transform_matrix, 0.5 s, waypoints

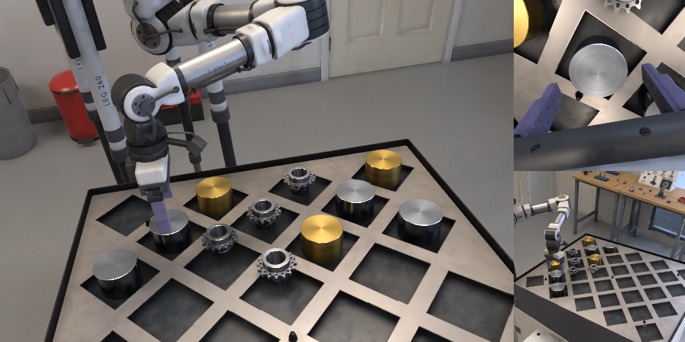R 610 -198 83, 11 -5 -99, 90 -42 12, 93. Base. Camera 1230 -342 676, -66 37 -65, 55 83 -8
matrix: 0.418 0.901 0.112 0.610 0.908 -0.415 -0.053 -0.198 -0.001 0.124 -0.992 0.083; gripper: 0.093
base: 0.000 0.000 0.000

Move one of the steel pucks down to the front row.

matrix: 0.419 0.901 0.110 0.615 0.908 -0.416 -0.053 -0.201 -0.002 0.122 -0.993 0.030
